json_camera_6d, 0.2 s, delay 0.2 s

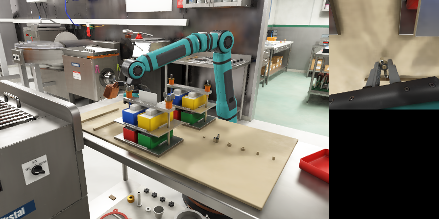R -144 28 1147, -1 94 35, -42 31 -85, 19. Base. Camera 465, 1 -94 -34
{"arm": {"position": [-0.144, 0.028, 1.147], "rotation": [0.910, 0.154, -0.386, -0.416, 0.314, -0.854], "gripper": 0.019}, "base": [0.000, 0.000, 0.000]}

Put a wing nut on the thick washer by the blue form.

{"arm": {"position": [-0.101, -0.069, 1.143], "rotation": [0.918, 0.148, -0.369, -0.397, 0.316, -0.862], "gripper": 0.000}, "base": [0.000, 0.000, 0.000]}
